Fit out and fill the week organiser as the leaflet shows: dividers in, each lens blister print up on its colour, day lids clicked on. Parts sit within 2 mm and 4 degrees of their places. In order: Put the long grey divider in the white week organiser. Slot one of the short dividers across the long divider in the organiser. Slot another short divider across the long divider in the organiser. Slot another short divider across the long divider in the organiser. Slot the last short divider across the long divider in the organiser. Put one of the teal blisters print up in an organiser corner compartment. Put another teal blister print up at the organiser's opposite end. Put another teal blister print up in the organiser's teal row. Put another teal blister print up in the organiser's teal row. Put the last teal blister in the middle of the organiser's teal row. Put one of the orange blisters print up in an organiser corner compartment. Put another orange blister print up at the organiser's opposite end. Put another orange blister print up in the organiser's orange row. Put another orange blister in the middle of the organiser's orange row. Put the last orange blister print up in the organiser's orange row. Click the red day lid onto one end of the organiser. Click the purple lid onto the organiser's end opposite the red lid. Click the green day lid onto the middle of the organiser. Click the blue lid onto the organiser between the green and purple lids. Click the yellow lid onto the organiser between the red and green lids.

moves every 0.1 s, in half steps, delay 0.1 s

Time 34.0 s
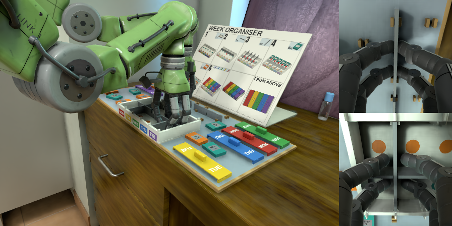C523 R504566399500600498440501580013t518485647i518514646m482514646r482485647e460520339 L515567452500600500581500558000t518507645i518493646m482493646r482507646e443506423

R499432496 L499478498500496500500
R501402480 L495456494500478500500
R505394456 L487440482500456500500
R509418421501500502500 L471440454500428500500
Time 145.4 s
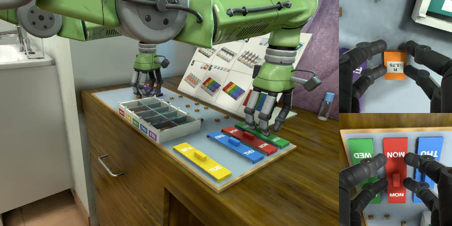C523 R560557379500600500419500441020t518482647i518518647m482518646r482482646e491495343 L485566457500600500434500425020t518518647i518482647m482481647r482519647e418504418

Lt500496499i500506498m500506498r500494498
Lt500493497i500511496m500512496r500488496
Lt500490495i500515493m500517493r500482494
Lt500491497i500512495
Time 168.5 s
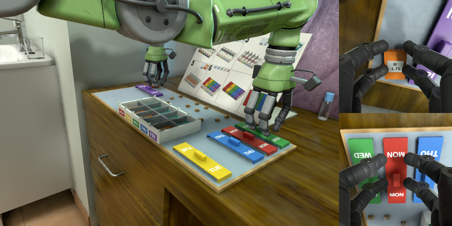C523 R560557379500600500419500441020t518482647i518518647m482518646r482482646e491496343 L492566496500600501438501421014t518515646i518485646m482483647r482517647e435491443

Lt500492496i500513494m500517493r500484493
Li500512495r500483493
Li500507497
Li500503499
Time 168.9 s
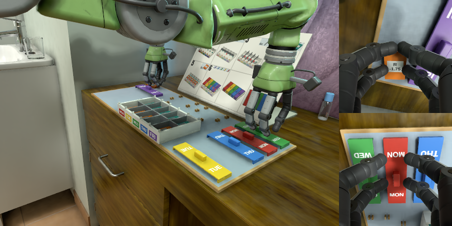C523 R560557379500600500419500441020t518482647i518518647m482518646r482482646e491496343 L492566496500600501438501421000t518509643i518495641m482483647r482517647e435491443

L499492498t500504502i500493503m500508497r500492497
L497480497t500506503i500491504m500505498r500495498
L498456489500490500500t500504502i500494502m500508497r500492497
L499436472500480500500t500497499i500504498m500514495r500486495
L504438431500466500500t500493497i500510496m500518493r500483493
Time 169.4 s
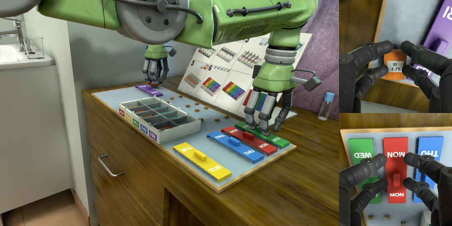C523 R560557379500600500419500441020t518482647i518518647m482518646r482482646e491496343 L492560494500600501442501419008t518513645i518489644m482483647r482517647e434490441

L507456391497456500500
L507478367498450501500i500504498e477508427
L508490362498448501500t500502501i500498501m500513495r500487495e477514427
L509498360498448501500t500507502i500491503m500505498r500495498
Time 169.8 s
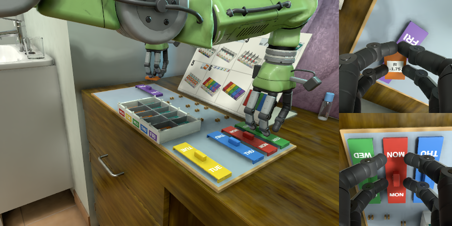C523 R560557379500600500419500441020t518482647i518518647m482518646r482482646e491495343 L493553476501600501465501406000t518508643i518495642m482483647r482517647e430490430

L509500360497450500500t500506502
L509500360497450500500t500501500i500499500m500510496r500490496
L508500362497448500500t500494498i500508497m500516494r500484494
L508500362497448500500t500493497i500510496m500517493r500483493
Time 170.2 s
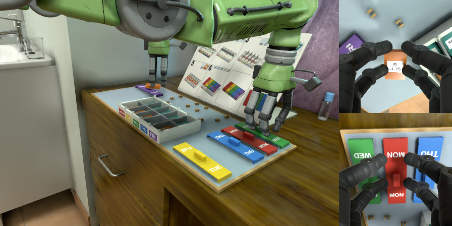C523 R560557379500600500419500441020t518482647i518518647m482518646r482482646e491495343 L496552445501600501504501400007t518513645i518489644m482483647r482517647e423491413

L508500362497448500500t500495498e491500455
L509500360497450503500i500503499e496504459
L507502364497450503500t500501501i500498501m500513495r500487495
L507508383497456500500t500506502i500491503m500505498r500495498
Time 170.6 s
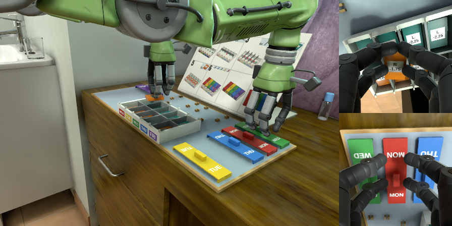C523 R560557378500600500419500441020t518482647i518518647m482518646r482482646e491495343 L497553420500600501535501406000t518509643i518495642m482483647r482517647e421491407

L504516410497464500500t500506502i500491503
L501512449497480500500t500501500i500499500m500511496r500489496
Lt500494497i500509496m500517493r500483493
Lt500493497
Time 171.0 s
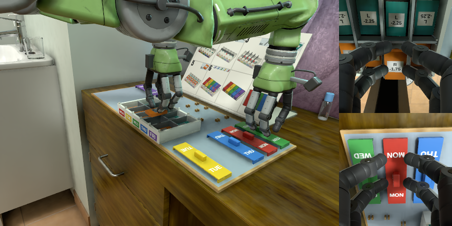C523 R560557378500600500419500441020t518482647i518518647m482518646r482482646e491495343 L499555402500600500557500418009t518514645i518488644m482483647r482517647e422490401

Li500506498
Lt500498500
Lt500505502i500494503m500508497r500492497
R491508508 L499506498502500499500t500506502i500491503m500505498r500495498
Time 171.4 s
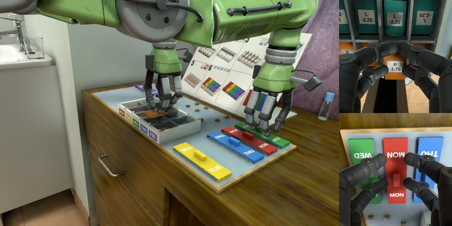C523 R560557379500600500419500441020t518482647i518518647m482518646r482482646e491495343 L499555402500600499557500418000t518509643i518495642m482483647r482517647e422490401

R479524521 L497518500t500504501i500494502m500508497r500492497
R477536525500502500500 L497526500t500497499i500504498m500514495r500486495
R486534515 L497524503500498500500t500493498i500510496m500518493r500483493
R495524504 L498516501
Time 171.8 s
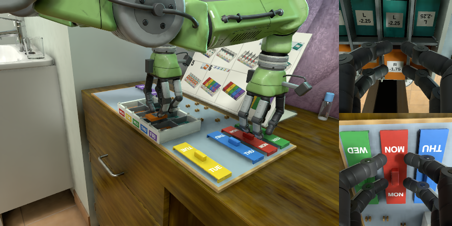C523 R557561382500600500419500442020t518482647i518518647m482518646r482482646e489497344 L499558401500600500557500418007t518513644i518490644m482483647r482517647e421492401

R499516498 Lt500497499i500504499
R499508498 Lt500501500i500498501m500513495r500487495
Lt500507502i500491503m500505498r500495498
hold
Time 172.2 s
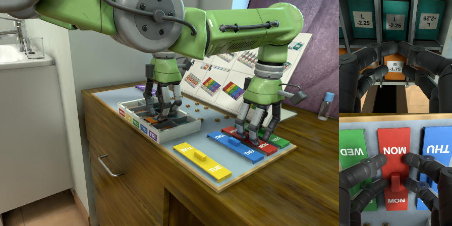C523 R557566382500600500418500442020t518482647i518518647m482518646r482482646e489499344 L499560402500600500558500419000t518509643i518495642m482483647r482517647e422492401

Lt500500501i500499500m500511496r500489496
R497498500 Lt500493497i500509496m500517493r500483493
Lt500493497
Li500506498
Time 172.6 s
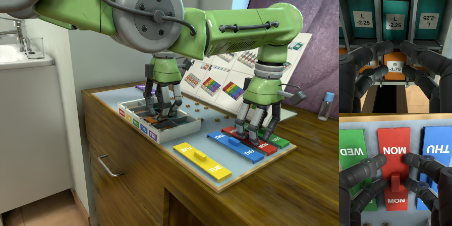C523 R557566382500600500418500442020t518482647i518518647m482518646r482482646e489499344 L499560402500600500558500418003t518511644i518492643m482483647r482517646e422492401

L497500500
Lt500505502i500494503m500508497r500492497
Lt500506503i500491504m500505499r500495499
L498498501t500504502i500494503m500508498r500492498
Lt500497499i500504498m500514495r500486495
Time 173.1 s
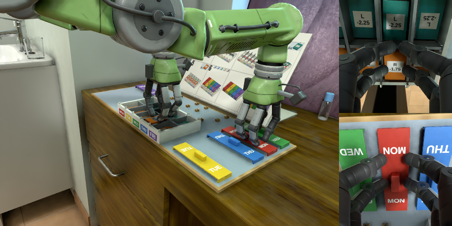C523 R557566382500600500418500442020t518482647i518518647m482518646r482482646e489499344 L499561402500600500558500418005t518512644i518491644m482483647r482517646e422492401

Lt500493497i500510495m500518493r500483493
L497498500501502502500
L496498501i500504499
Lt500501501i500498501m500513495r500487495
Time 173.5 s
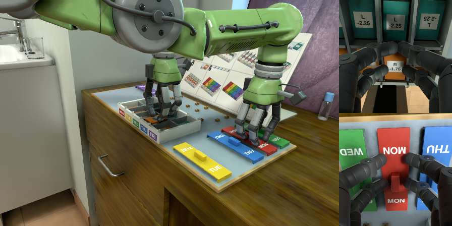C523 R557566382500600500418500442020t518482647i518518647m482518646r482482646e489499344 L499561402500600500558500418000t518509643i518495641m482483647r482517647e422492401

Lt500506503i500491504m500505498r500495498
Lt500506502
Lt500501500i500499500m500510496r500489496
Lt500494497i500508496m500516493r500484493
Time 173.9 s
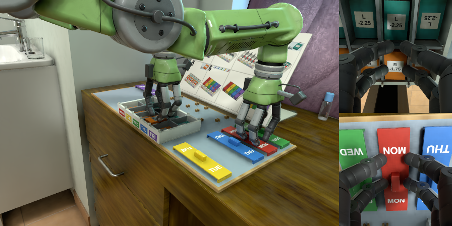C523 R557566382500600500418500442020t518482647i518518647m482518646r482482646e489499344 L499560402499600500557501418008t518513645i518489645m482483647r482517647e422492401

Lt500493497i500510496m500517493r500483493
L499498498500498500500
Li500503499
Lt500505502i500494502m500508497r500492497
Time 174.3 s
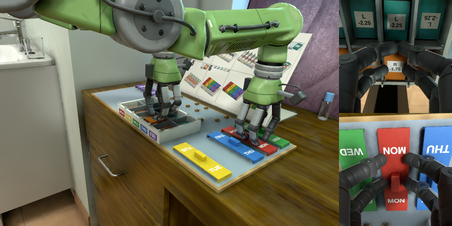C523 R557566382500600500418500442020t518482647i518518647m482518646r482482646e489499344 L499560402499600500558501418000t518509643i518495642m482483647r482517647e422492401

L497500500t500506502i500491503m500505498r500495498
Lt500504501i500494502m500508497r500492497
Rt500503500i500497500m500498500r500502500 Lt500499500i500501500m500511496r500489496
Rt500505500i500494500m500496500r500504500 Lt500502500i500498500m500505497r500494497
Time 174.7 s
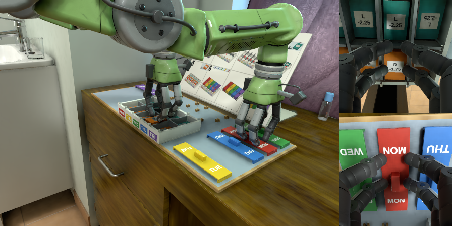C523 R557566382500600500418500442020t518482647i518518647m482518646r482482646e489499344 L499560402499600500558501418009t518514645i518489644m482483647r482517647e422492401

Rt500505500m500495500 Lt500510502i500489502m500496499r500504499
Rt500505500i500494499m500495500r500504500 Lt500515502i500482503m500489500r500511500
Rt500505500i500494499m500495500r500504500 Lt500512502i500485502m500488501r500512501
Rt500505500i500495500m500495500r500504500
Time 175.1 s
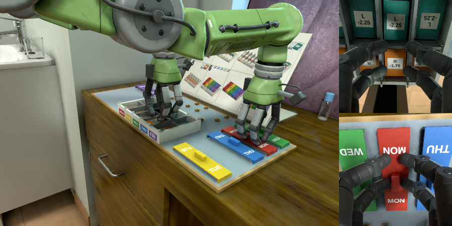C523 R557566382500600500418500442008t518488647i518513647m482513646r482486646e489499344 L499560402499600500558501418026t518522646i518480646m482479646r482521646e422492401

Rt500505500i500496500m500501500r500499500 Lm500496500
Rt500504500i500496500m500501499r500499500 Lt500501500m500499500r500501500
Rt500501499i500497499m500495498r500505499
Rt500506496i500489495m500486495r500513495
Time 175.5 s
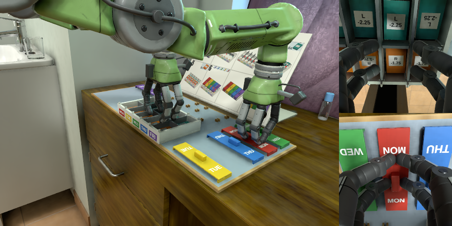C523 R557566382500600500418500442000t518494647i518508647m482513647r482486647e489499344 L499560402499600500558501418041t518529647i518471647m482471647r482529647e422492401

Rt500507496i500488494m500485495r500514495
Ri500490495
Rt500501499i500498498m500494498r500505498
R497496500i500498499 L498494504499504498500t500496500i500503500m500503500r500497500
R497490500t500501499i500498499 L495476522497518497500t500494500i500508500m500509500r500492500
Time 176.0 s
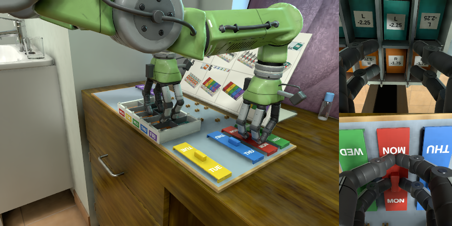C523 R557566382500600500418500442000t518494646i518507646m482511647r482487647e489499344 L499560402499600500557500418040t518528647i518472647m482471647r482528647e422492401

R497480500500498500500 L492458549495536497500t500494500i500510500m500510500r500490500
R493458504499488498500 L486464588493558495500t500494500i500505500m500505500r500495500
R484438512499476498500 L482482623492574491500t500498500i500501500
R453436535500460500500 L479494642492582488500t500493498i500508498m500508498r500492498e492522546
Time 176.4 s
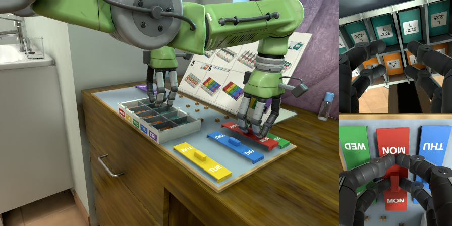C523 R556560383500600500422500438000t518493645i518507646m482511647r482486647e489497344 L497554415502600496530496405025t518521647i518480647m482480647r482521647e420491404

R425448557500446500500t500502500i500497499 L479498644494584487500t500497500i500502500m500502500r500498500e503522550
R405470571500438500500 L481498643497584484500t500495498i500506498m500506498r500494498e510518555
R398484577498436501500 L481498643498584483500t500501501i500498501m500498501r500501501
R393498578498436501500t500502499 L479500642500586482500
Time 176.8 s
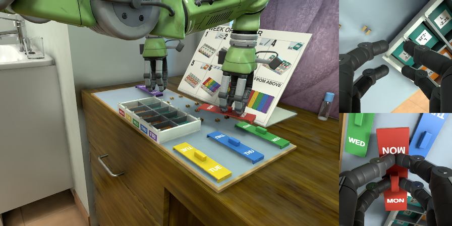C523 R541551394501600500450501413000t518494646i518507646m482511647r482486647e481495346 L494554444508599488472491404015t518516646i518485645m482484645r482516645e420495415

R396498579498436501500 L481502638500582482500t500502501
R396502576500436503500 L484510619500572482500m500499500r500501500
R396500576500438503500 L487516593503558485500
R396500576501438502500 L492512552502534490500
